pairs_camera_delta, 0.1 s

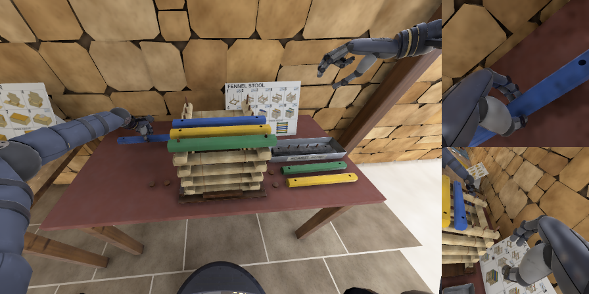R 330 -208 447, -40 48 78, -79 -61 -3, 43, tips 15 18 124, 24 76 125, 7 76 125, -10 40 66, -21 39 59. L -382 -52 779, 0 71 71, 8 70 -70, 28, tips 15 -24 125, 24 -68 125, 7 -68 126, -10 -42 56, -22 -41 51. Base. Head -1 45. Camera 569, 0 -71 -71

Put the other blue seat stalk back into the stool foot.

R: position x=+0 y=+0 z=+0 grip=+1 thumb thumb_x=+0 thumb_y=+0 thumb_z=+0 index index_x=+0 index_y=+0 index_z=+0 middle middle_x=+0 middle_y=+0 middle_z=+0 ring ring_x=+0 ring_y=+0 ring_z=+0 little little_x=+0 little_y=+0 little_z=+0 | L: position x=+0 y=-18 z=-18 rotation rx=+0.1 ry=+0.0 rz=+0.0 grip=-14 thumb thumb_x=+2 thumb_y=-24 thumb_z=-7 index index_x=-1 index_y=+12 index_z=-3 middle middle_x=-1 middle_y=+13 middle_z=-4 ring ring_x=+0 ring_y=-1 ring_z=-1 little little_x=+0 little_y=-1 little_z=+0 | base forward=+0 left=+0 turn_left=+0.0
